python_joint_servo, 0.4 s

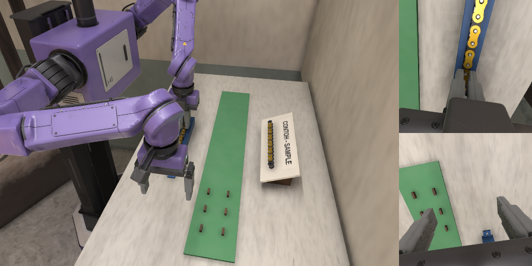R joints 133 76 54 104 -42 -115 -33, 462 -405 134, 0 0 -100, -99 -10 0, 94. L joints 132 -3 54 102 -29 -63 8, 386 -60 60, 0 0 -100, -99 -10 0, 8. Torso joints 671. Base. Camera 656 -802 643, -22 75 -62, 96 28 0
right.servo_j([2.314, 1.334, 0.950, 1.824, -0.727, -2.003, -0.568])
right.gripper.move(0.094)
left.servo_j([2.311, -0.046, 0.946, 1.784, -0.508, -1.096, 0.148])
left.gripper.move(0.008)
torso.move(0.671)
base.move(0.000, 0.000, 0.000)

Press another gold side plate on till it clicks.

right.servo_j([2.316, 1.337, 0.951, 1.825, -0.726, -2.005, -0.567])
left.servo_j([2.316, -0.075, 0.966, 1.738, -0.469, -1.133, 0.153])
left.gripper.move(0.009)
